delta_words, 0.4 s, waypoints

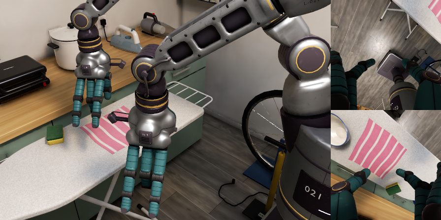R -270 670 1049, 3 100 -1, -17 0 -99, 90, tips 0 -70 232, 37 164 206, 0 49 235, -37 164 206. L -51 664 671, -3 100 3, 19 -3 98, 94, tips 0 72 232, 37 -157 213, 0 -51 235, -37 -157 213. Camera 1709, -1 56 83, 100 2 0

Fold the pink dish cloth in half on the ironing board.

R left 12 down 4 away 36 cw 13 close 31t500519500i500500500m500487500r500500500 L left 25 down 9 away 96 tipaway 1 cw 14 tipleft 2 close 35t500482500i500493494m500519500r500493494
